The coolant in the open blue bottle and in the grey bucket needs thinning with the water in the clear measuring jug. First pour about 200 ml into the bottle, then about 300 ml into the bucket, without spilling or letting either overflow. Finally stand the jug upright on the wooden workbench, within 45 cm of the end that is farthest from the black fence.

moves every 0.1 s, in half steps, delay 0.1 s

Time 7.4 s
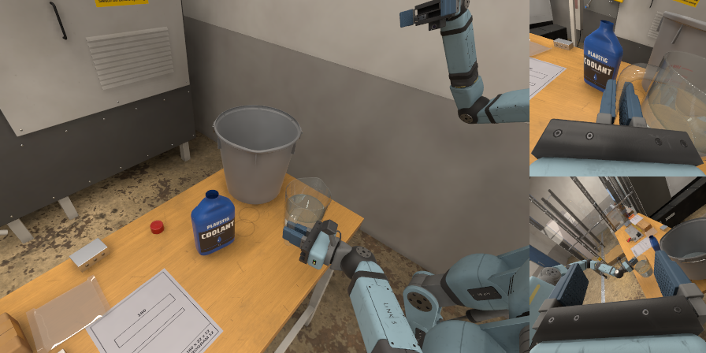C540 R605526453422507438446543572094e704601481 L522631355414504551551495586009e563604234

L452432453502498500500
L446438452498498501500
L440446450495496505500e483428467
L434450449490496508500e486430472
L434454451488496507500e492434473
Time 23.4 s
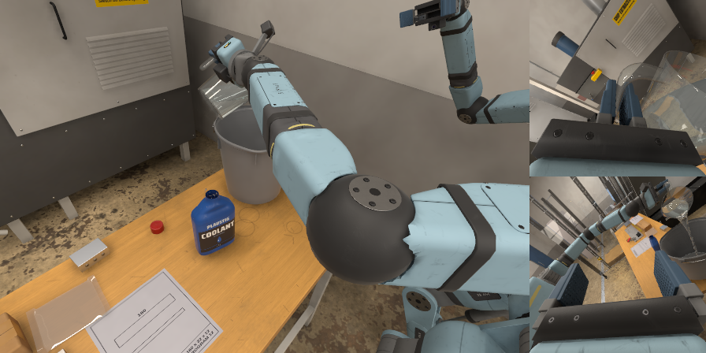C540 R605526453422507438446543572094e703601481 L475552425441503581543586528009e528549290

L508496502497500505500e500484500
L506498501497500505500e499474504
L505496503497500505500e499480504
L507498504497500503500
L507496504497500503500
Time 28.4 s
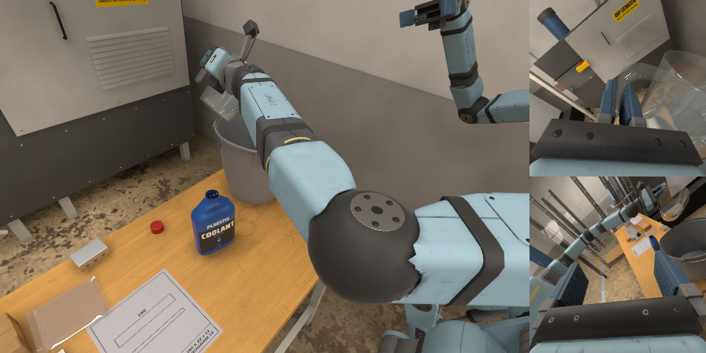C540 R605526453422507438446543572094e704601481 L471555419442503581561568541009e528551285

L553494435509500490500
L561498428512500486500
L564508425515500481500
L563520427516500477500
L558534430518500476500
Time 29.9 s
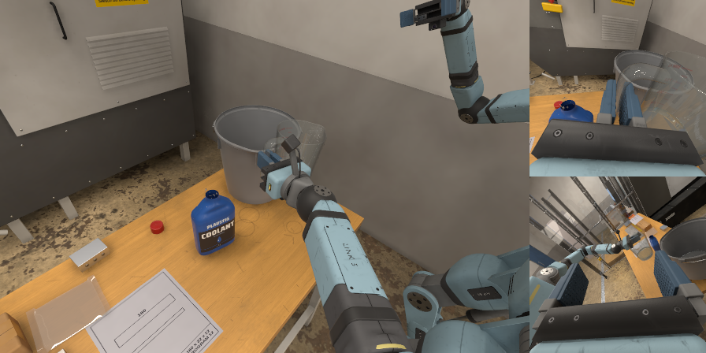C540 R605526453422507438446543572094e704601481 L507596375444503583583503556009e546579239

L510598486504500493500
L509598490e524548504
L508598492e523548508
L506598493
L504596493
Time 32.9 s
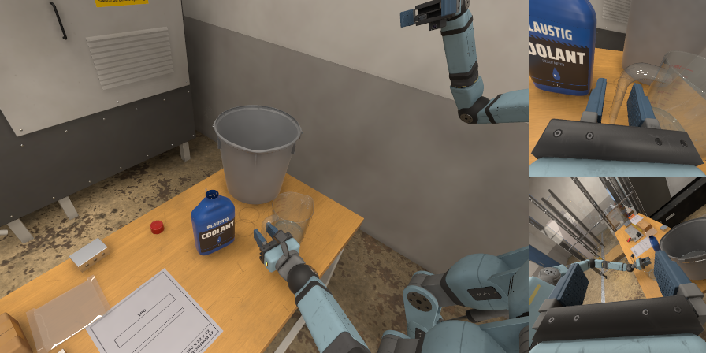C540 R605526453422507438446543572094e704601481 L510653370444503583583496556032e560609245

L528498462
L539492442
L546480431
L549468427
L545448435
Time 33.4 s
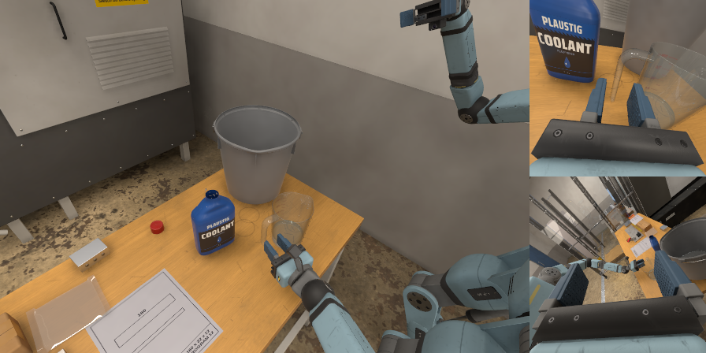C540 R605526453422507438446543572094e704601481 L518652358444504583583495556032e563602233

L538430447
L526420461
L516416475
L510428486
L506448493
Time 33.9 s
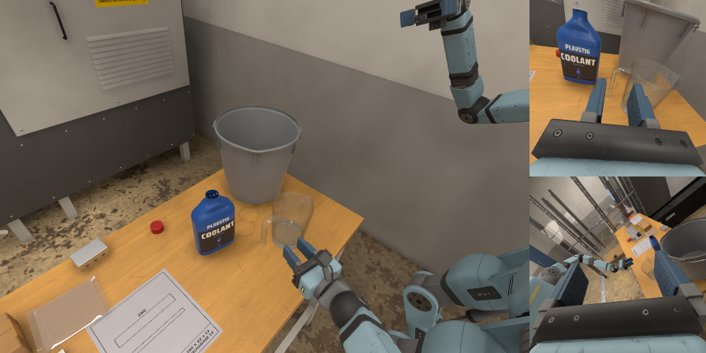C540 R605526453422507438446543572094e704601481 L527633344444504583583495556032e562583219

L502472499
L500490500
hold
hold
hold
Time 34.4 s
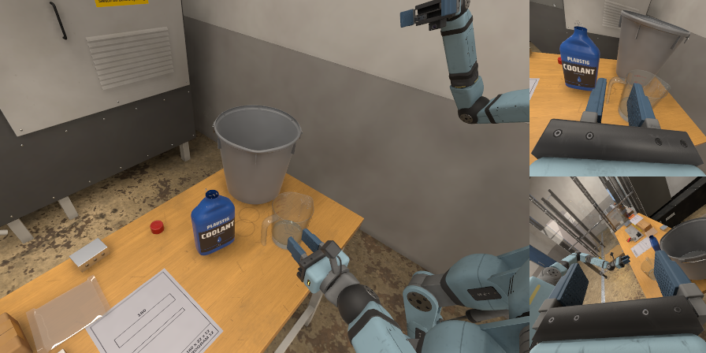C540 R605526453422507438446543572094e704601481 L528625343444504583583496556032e562578216

hold
hold
L498502500
hold
hold
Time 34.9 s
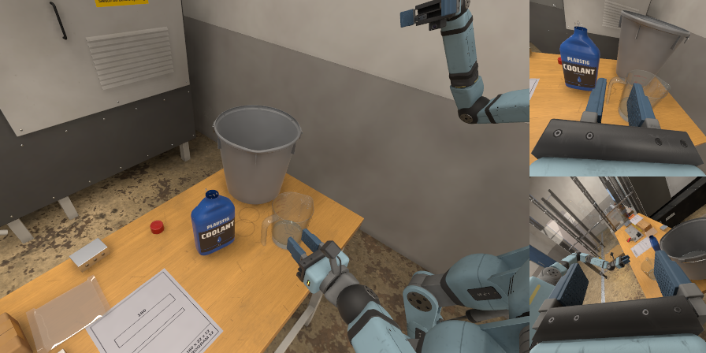C540 R605526453422507438446543572094e704601481 L528625343444503583583496556032e562578216

hold
hold
hold
hold
hold
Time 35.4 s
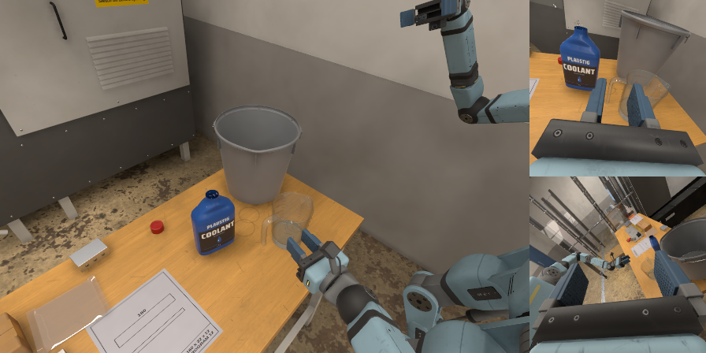C540 R605526453422507438446543572094e704601481 L528626343444503583583496556032e562578216

hold
hold
hold
hold
hold
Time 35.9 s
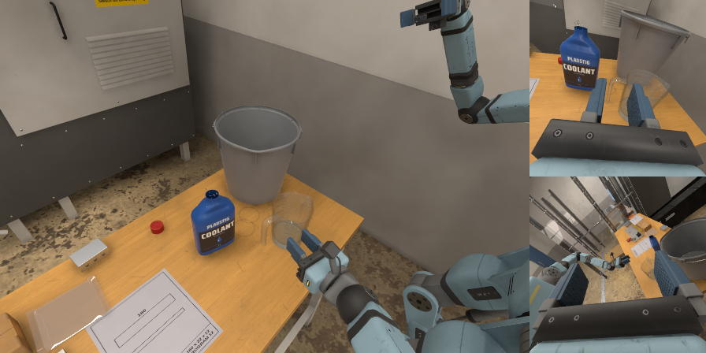C540 R605526453422507438446543572094e704601481 L528626343444503583583496556032e562578216

hold
hold
hold
hold
hold
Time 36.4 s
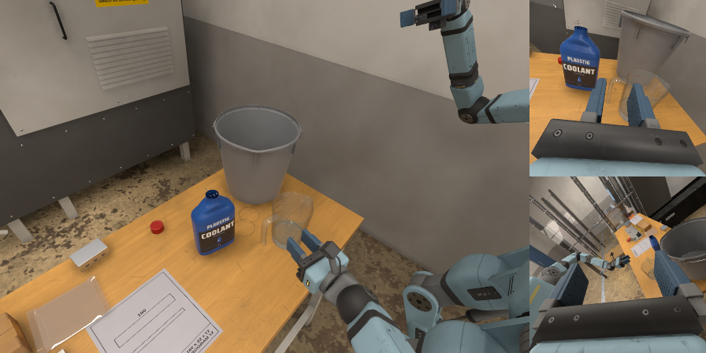C540 R605526453422507438446543572094e704601481 L528626343444503583583496556032e562578216

done
